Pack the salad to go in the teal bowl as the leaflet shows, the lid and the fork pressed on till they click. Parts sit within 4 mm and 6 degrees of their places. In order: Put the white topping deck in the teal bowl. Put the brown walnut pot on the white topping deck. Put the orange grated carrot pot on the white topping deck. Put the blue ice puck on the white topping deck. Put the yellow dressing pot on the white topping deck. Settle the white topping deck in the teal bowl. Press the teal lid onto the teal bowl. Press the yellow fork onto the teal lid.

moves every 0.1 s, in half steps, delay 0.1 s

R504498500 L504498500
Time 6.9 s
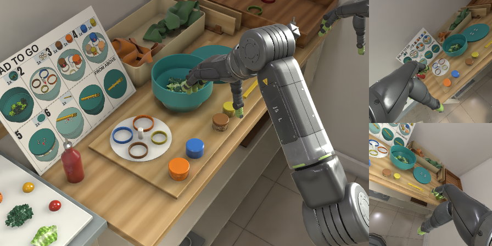C546 R608670492502600501432501573096t515488623i521606624m504606625r487607622l472604602e686651514 L522658422500600499569499427096t515512623i521394624m504394625r487393622l472396602e568656348

B502502501
B509508504
B518517508
B527525512
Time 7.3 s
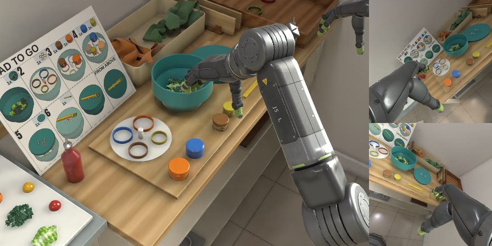C546 R606670492501600501431500572096t515488623i521606624m504606625r487607622l472604602e683651515 L521658421500600499569500428096t515512623i521394624m504394625r487393622l472396602e566656348

L488504499 B534532515
B539538517
B544543520
B547545521
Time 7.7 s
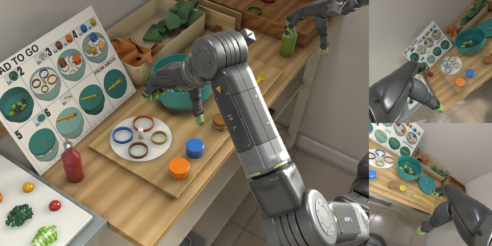C546 R580670490502600500428501569096t515488623i521606624m504606625r487607622l472604602e660651516 L498658415500600499573499431096t515512623i521394624m504394625r487393622l472396602e550656344

B547545521
R502498499 B546544520
B544542520
B539538518
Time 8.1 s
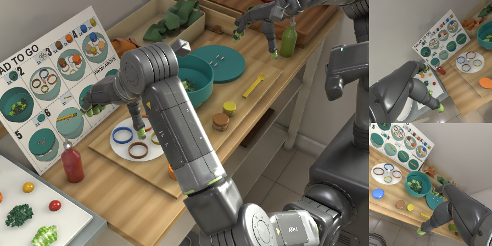C546 R546670484502600501424501564096t515488623i521606624m504606625r487607622l472604602e625651515 L469659404501600499577499436096t515512623i521394624m504394625r487393622l472396602e526656337

B533532515
B526525512
B518517508
B510508504
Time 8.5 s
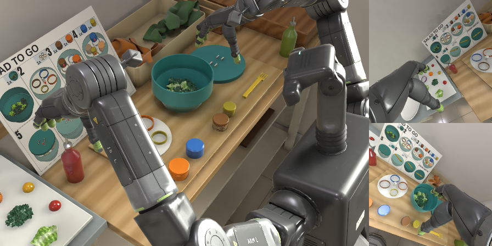C546 R523670479502600501421501561096t515488623i521606624m504606625r487607622l472604602e597651514 L450659395501600500580499440096t515512623i521394624m504394625r487393622l472396602e507656330

hold
hold
L502498501
hold
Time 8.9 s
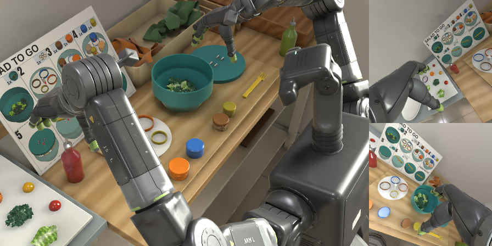C546 R524670480501600501421501561096t515488623i521606624m504606625r487607622l472604602e596651514 L450658396500600499580499440096t515512623i521394624m504394625r487393622l472396602e506655330

hold
hold
hold
hold
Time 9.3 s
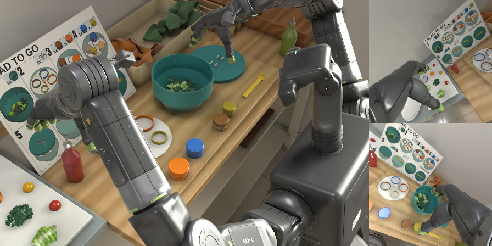C546 R522670479502600501421501561096t515488623i521606624m504606625r487607622l472604602e595651513 L449659395501600500580499440096t515512623i521394624m504394625r487393622l472396602e506656330

hold
hold
E497501
E479506
E449514
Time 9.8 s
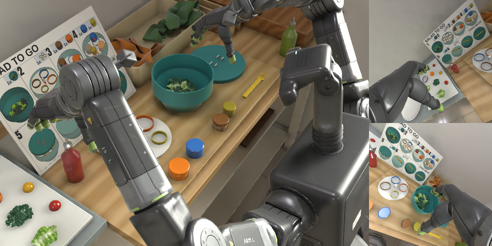C546 R523670479502600501421501561096t515488623i521606624m504606625r487607622l472604602e595651514 L449658396501600500580499440096t515512623i521394624m504394625r487393622l472396602e506656330

E418522
E398527
E398527
E419522
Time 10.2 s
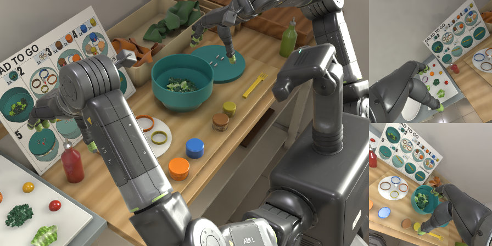C546 R523670479502600501421501561096t515488623i521606624m504606625r487607622l472604602e595651514 L449658396501600500580499440096t515512623i521394624m504394625r487393622l472396602e506656330

hold
hold
hold
hold
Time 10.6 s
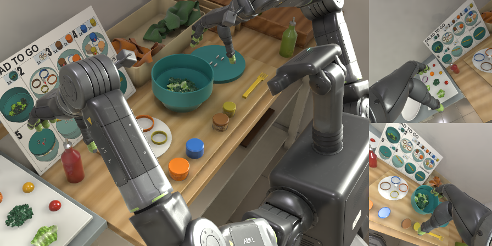C546 R523670479502600501421501561096t515488623i521606624m504606625r487607622l472604602e595651514 L449658396501600500580499440096t515512623i521394624m504394625r487393622l472396602e506656330

hold
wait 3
Ri501500500r500495501
Rm501500500r500472499l501485506
Ri502500500m502500500r501440477l505454502
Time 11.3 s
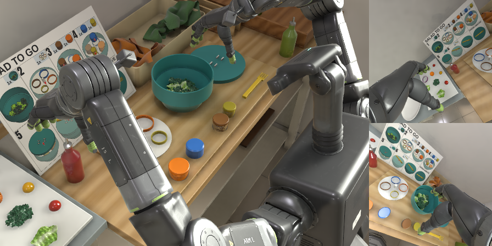C546 R523670479502600501421501561096t515488623i522605624m504606625r487603622l472604603e595651514 L449658396501600500580499440096t515512623i521394624m504394625r487393622l472396602e506656330

Rr502442452l507437477
Rr505467448l506454454
Rr502493468l504483460
Rr500500489l501499481
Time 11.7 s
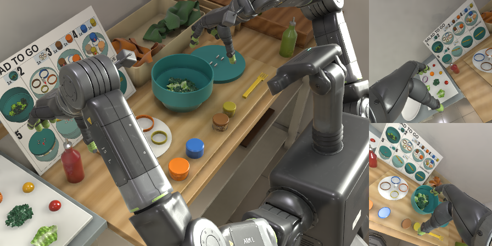C546 R523670479502600501421501561096t515488623i523606624m506606625r490540572l478537572e595651514 L449658396501600500580499440096t515512623i521394624m504394625r487393622l472396602e506656330

Rr500500497l500501494
R500502500r500500499l501500496
R491508498500496500500
R478522494500492500500
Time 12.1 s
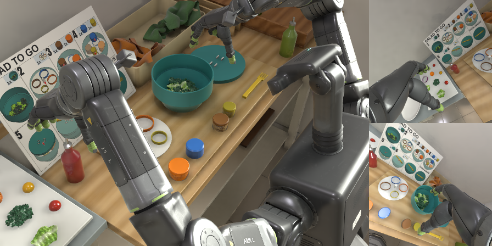C546 R522671479502600501420501561096t515488623i523606624m506606625r490540566l479539561e595651514 L449658396501600500580499440096t515512623i521394624m504394625r487393622l472396602e506656330

R463538491500486500500
R447554487500482500500t500504501i500493501m500496500
R435566482499478501500t500510501i500487501m500490500
R429570480499478501500t500511501i501486501m500488500
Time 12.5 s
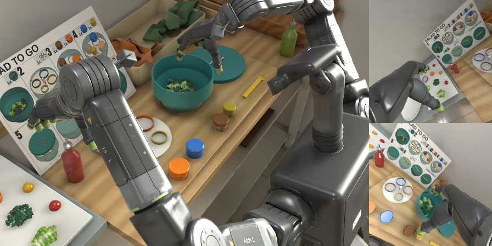C546 R513680477502600501414501552096t515490624i523601625m506604625r490540566l479539560e590655514 L449658396501600500580499440096t515512623i521394624m504394625r487393622l472396602e506656330

R428572481501476501500t500513500i501489500m500488500
R427572483501476501500t500512500i500489500m500488500
R428574484499476501500t500512500i500489500m500488500
R428574487499476501500t500513500i500489500m500488500
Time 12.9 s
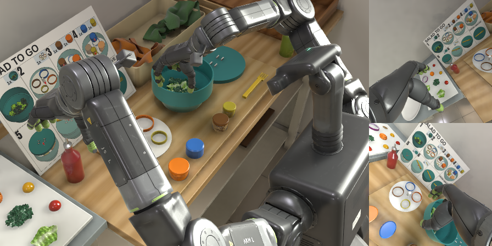C546 R497695473502600502407501536065t515506624i524585626m506588625r490540566l479539560e578663515 L449658395501600500580499440096t515512623i521394624m504394625r487393622l472396602e506656330

R428574487500476503500t500512500i500490500m500488500
R431570484500476503500t500509500i500495500m500495500
R434566481499478501500t500502500i500496500m501495500
R444558485499482501500t500502500
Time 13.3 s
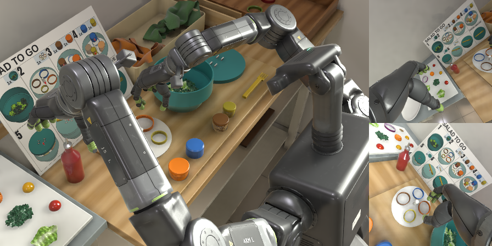C546 R481711469502600502402501519041t515519624i524574626m506576625r490540566l479539560e568674513 L449658396501600499580499440096t515512623i521394624m504394625r487393622l472396602e506656330

R463548491500488503500t500505499i500495499m500496499r500500499l500500499e475526489
R483536495500494503500t499500500i500500499m500499500r500501500l500501500
R497520497t500501500i500501500
R503514500
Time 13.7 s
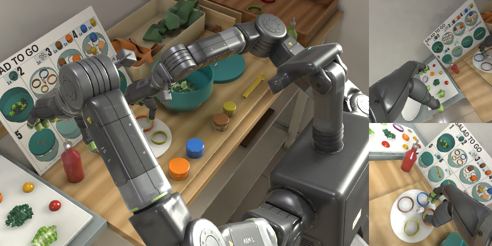C546 R474720467501600502401501512036t515521624i524571625m506573625r490540566l479539560e562680511 L449658395501600500580499440096t515512623i521394624m504394625r487393622l472396602e506655330

R501504501
Rr500499500l500499500
hold
hold
hold
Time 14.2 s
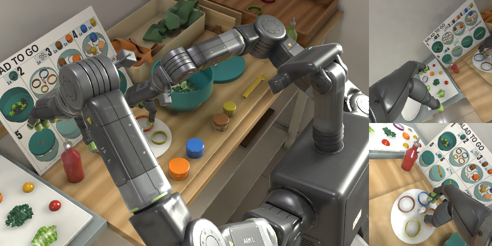C546 R474722467501600502401501512037t515521624i524573625m507573625r490540566l479539560e562681511 L449658396501600500580499440096t515512623i521394624m504394625r487393622l472396602e506655330

hold
R504496501
R506494500
hold
R504496501
hold
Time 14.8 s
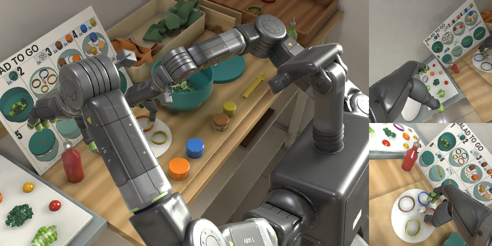C546 R474721467501600502401501512037t515521624i524573625m507573625r490540566l479539560e562680511 L449658396501600500580499440096t515512623i521394624m504394625r487393622l472396602e506655330

hold
R501512499
R501526499
R501540499
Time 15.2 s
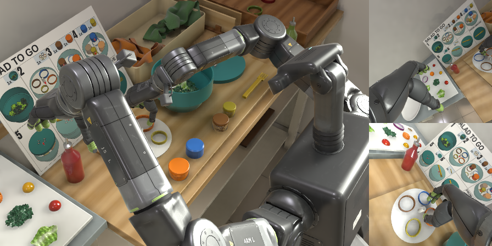C546 R474723467501600501401501512037t515521624i524573625m507573625r490540566l479539560e562681511 L449658396501600500580499440096t515512623i521394624m504394625r487393622l472396602e506655330

R503540500
R503532500
R504518501
R504508501
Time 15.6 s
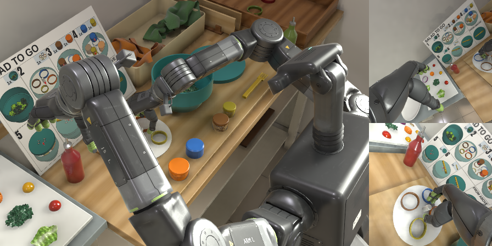C546 R474731467501600502401501512037t515521624i524573625m507573625r490540566l479539560e562685512 L449658396501600500580499440096t515512623i521394624m504394625r487393622l472396602e506655330

hold
hold
Rt500502500i500497500m500497500
Rt500508500i500491500m500491500
Rt500511500i500488500m500488500
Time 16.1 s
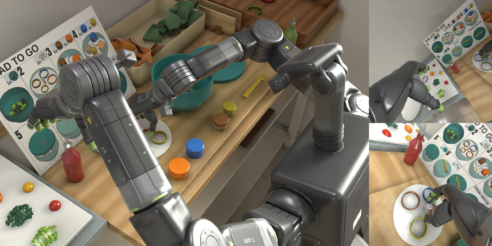C546 R474732467501600502401501512034t515522624i524571625m507571625r490540566l479539560e562685513 L449658396501600500580499440096t515512623i521394624m504394625r487393622l472396602e506655330

Rt500511500i500489500m500489500
Rt500503500i500494500m500494500
Rt500503500m500497500
Rt500503499i499497499m500498499
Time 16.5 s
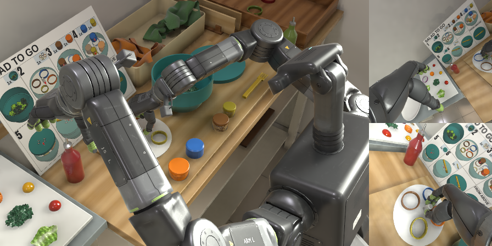C546 R474732467501600502401501512011t515533624i524559626m507559625r490540566l479539560e562685513 L449658396501600500580499440096t515512623i521394624m504394625r487393622l472396602e506655330

Rt501510497i499494498m499495498r500500498l501501498
Rt501511496m499495497r500500497l501500497
Rt501511496i499494497m500495497r500500497l501500497
Rt501510497r500500497l501500497
Rt501512497i498492498m500494498r500500497
Rt501513496i498492498r500500497l500500498
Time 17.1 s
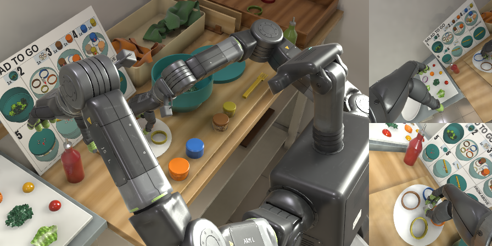C546 R474732467501600502401501512008t515535623i524558625m506558624r490540563l479539556e562685513 L449658396501600500580499440096t515512623i521394624m504394625r487393622l472396602e506655330

Rr500500497l500500498
R503496500t501511496l500500498
R503486500t501509497i499494498m500496498r500501497l500501498
R503470500t500508497i499495498l500501498
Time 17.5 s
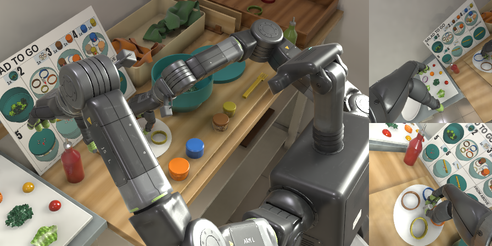C546 R474732467501600502401501512008t515535624i524558625m506558625r491539559l479539554e562685513 L449658396501600500580499440096t515512623i521394624m504394625r487393622l472396602e506655330

R503444500t500507498m500497499
R506420500t500507498r499501499l500501499
R504400501t501509498
R504394504t501510497i499494498m500496498r499502499l500501499
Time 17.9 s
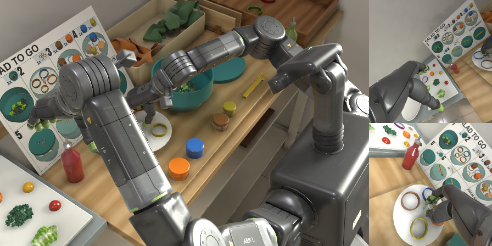C546 R474722467501600501401501512009t515534624i524558625m506558625r491540557l479540552e562681511 L449658396501600500580499440096t515512623i521394624m504394625r487393622l472396602e506655330

R515400519500508500500t501511497m500495498
R529412539500516500500t501510497
R548438564500526500500t501509497i499495498m499496498r500501499
R561464579500532500500t501508497
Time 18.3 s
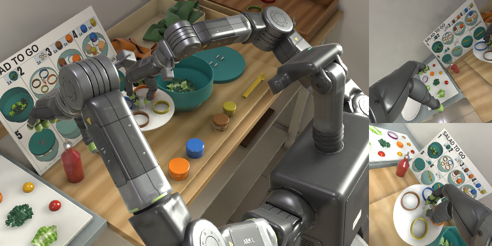C546 R477702471501600502402501517008t515535624i524558625m507558625r490542556l478541551e566672509 L449658395501600500580499440096t515512623i521394624m504394625r487393622l472396602e506655330

R566484588500536500500i499495499
R563492591500536500500
R562496593501536499500t501512496i498493498m500495498
R562500590501534499500
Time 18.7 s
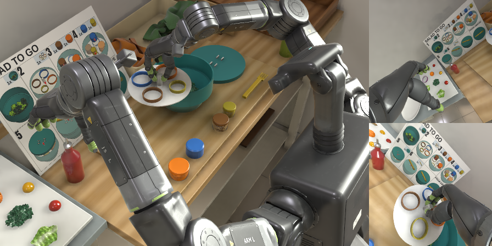C546 R489697488501600501409500541008t515535623i524558625m506557625r490543556l478541551e578669518 L449658396501600500580499440096t515512623i521394624m504394625r487393622l472396602e506655330

R563500586500534500500
R561500576500530500500t501511497e557500527
R546508554501520499500e541500518
R524516530500512497500
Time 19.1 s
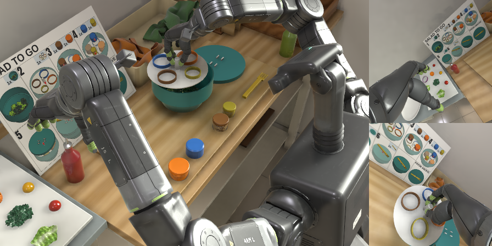C546 R502698506501600501421500561008t515535623i524557625m506557625r490543556l478541551e590669526 L449658396501600500580499440096t515512623i521394624m504394625r487393622l472396602e506656330

R509514511t501510497i499494498
R506514505500502500500t501509498m500496499
Rt501508498i499495498
Rt501507498m500497499
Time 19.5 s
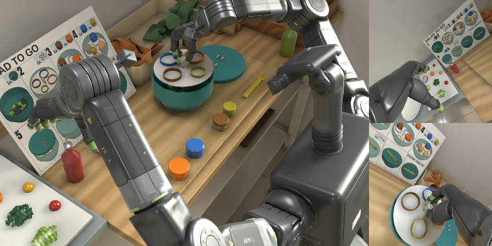C546 R505701510502600501424501565008t515535624i524557625m506557625r490543556l478541551e593670528 L449658395501600500580499440096t515512623i521394624m504394625r487393622l472396602e506656330

Rt501505499i499496499m500498499
Rt500504499i499497499r500500501l500500501
Rt500503499m501499499r500499503l500499502
Rt500502499i500498499r500499504l501499503
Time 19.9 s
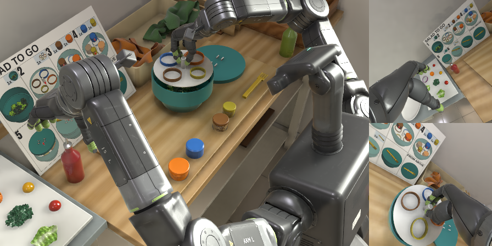C546 R505701510502600501424501565009t515534624i524558626m506558625r490543556l478541551e593671528 L449658396501600500580499440096t515512623i521394624m504394625r487393622l472396602e506656330

Rr500499504l501499503
R503498500t501503499m500499500l501499503
Rt501507498i499496499m499497499r500500501l500500501
Rt501510497i498495498m499496498r500501498l500501498
